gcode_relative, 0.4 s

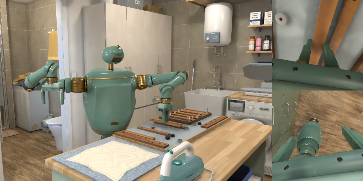R 267 -420 212, 0 0 -100, -50 -87 0, 110. L 404 280 58, 0 -1 -100, -48 87 -1, 27. Base. Camera 1829 -498 497, -92 37 -14, 37 93 0

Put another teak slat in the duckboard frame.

T2 G91 G1 X0.6 Y-0.1 Z1.3 A0.0 B0.0 C0.0 S0.0
